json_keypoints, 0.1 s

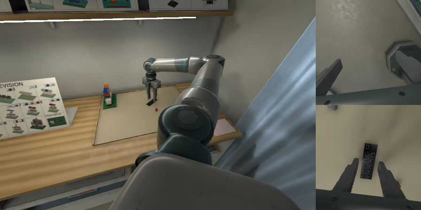R 325 -717 42, 0 0 -100, -93 36 0, 46. L 495 489 425, 0 0 -100, 0 -100 0, 128. Base. Head -72 41. Camera 78 -81 579, 23 -72 -66, -95 -30 0
{"right": {"points": [324.8, -716.5, 161.6, 355.8, -728.3, 41.6, 293.8, -704.7, 41.6]}, "left": {"points": [495.0, 488.7, 544.7, 494.8, 414.7, 424.8, 494.8, 562.7, 424.7]}, "base": [0.0, 0.0, 0.000], "head": [-1.264, 0.721]}

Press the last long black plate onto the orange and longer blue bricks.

{"right": {"points": [325.4, -716.0, 156.5, 356.3, -727.9, 36.5, 294.3, -704.2, 36.5]}, "left": {"points": [495.1, 488.7, 544.7, 494.7, 414.6, 424.8, 494.7, 562.6, 424.7]}}
